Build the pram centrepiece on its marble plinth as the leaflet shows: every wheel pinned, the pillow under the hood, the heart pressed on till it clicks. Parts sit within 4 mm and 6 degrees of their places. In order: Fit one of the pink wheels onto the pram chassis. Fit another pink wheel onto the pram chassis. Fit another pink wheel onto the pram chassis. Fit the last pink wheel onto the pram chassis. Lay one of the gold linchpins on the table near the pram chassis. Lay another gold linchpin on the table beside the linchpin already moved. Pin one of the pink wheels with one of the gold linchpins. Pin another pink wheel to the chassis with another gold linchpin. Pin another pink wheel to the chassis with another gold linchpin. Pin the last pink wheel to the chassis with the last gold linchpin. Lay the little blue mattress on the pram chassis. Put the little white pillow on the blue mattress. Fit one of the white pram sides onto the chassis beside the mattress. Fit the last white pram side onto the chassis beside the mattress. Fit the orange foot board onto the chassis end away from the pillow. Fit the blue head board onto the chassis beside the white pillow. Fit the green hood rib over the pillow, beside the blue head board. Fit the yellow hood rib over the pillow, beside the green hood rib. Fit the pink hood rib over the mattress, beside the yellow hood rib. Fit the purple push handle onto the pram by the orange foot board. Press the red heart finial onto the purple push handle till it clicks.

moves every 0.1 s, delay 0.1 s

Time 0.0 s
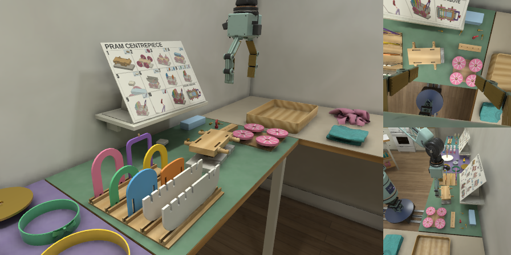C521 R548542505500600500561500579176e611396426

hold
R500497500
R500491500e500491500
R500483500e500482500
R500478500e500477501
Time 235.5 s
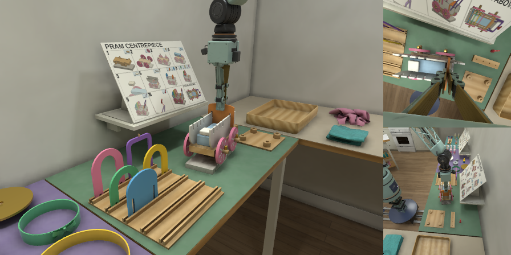C521 R529565498500600500547500588005e585395438

R500505500
R500505500
R500505500
R500506500
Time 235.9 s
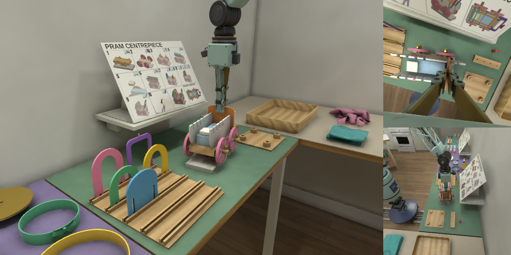C521 R529567498500600500547500588005e584396439

R500506500
R500506500
R500506500
R500506500
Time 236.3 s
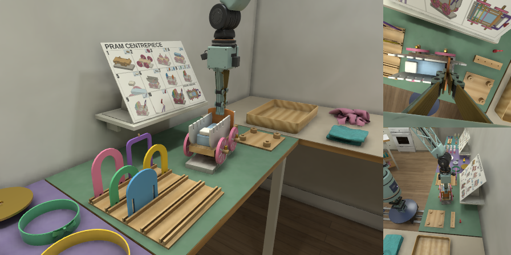C521 R529570498500600500547500588005e583398440

R500506500
R500505500
R500504500
hold
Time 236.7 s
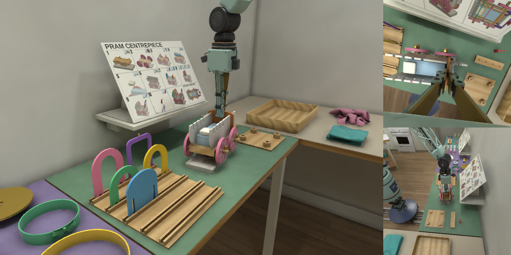C521 R529572498500600500547500588005e582399441

hold
R500500500
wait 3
R500500500500500500514
R500500500500500500509
hold
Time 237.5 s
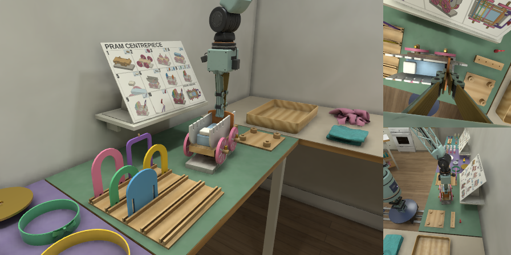C521 R529572498500600500547500588006e582399441

hold
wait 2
R500495500
R500489500
R500481499
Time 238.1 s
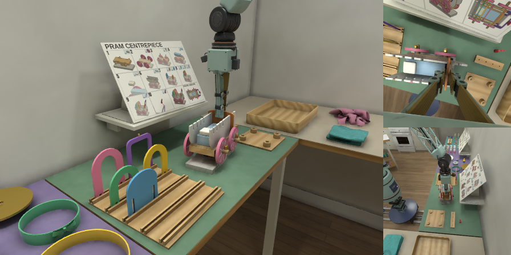C521 R529572498500600500547500588015e582398441

R499479498500500500517
R497483495499498500500
R493489489499495500500
R486497480500491500500
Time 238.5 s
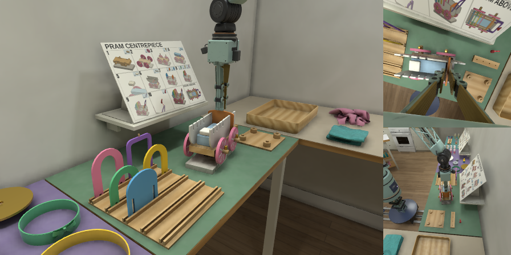C521 R528563497499600500546500589016e585394437

R480500469500487500500
R474501458500482499500
R469501450500479500500
R466501445500477500500
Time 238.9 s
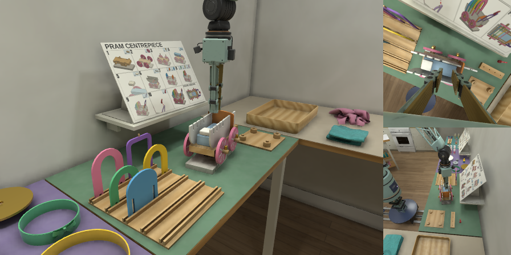C521 R520563485500600500529500596032e580392430

R467502445499477500500
R466503445499476500500
R466504445499477500500
R466504445498477501500
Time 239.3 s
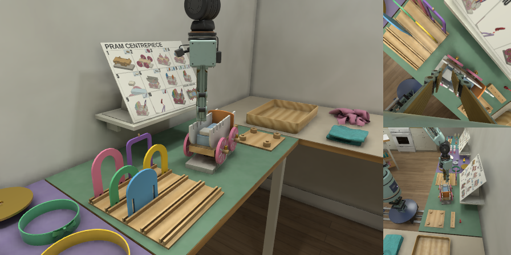C521 R506563462501600501495499600032e571391417

R466505446498477501500
R466505445498477501500
R466506444498478501500
R467507445498478501500
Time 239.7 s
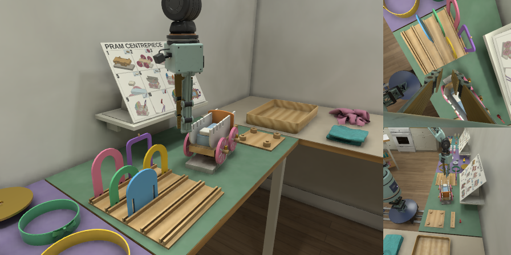C521 R491565439501600501461499592032e562393404

R467508446499478501500
R468509447499479501500
R470508450498480501500
R475507458498483501500
